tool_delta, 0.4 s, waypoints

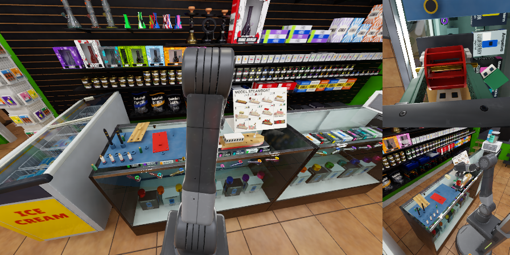R 137 479 588, 0 100 0, -16 0 99, 53. Head 4 36. Camera 579, 0 59 81, 100 0 0

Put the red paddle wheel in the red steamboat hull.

R501500505500499499490 E501500
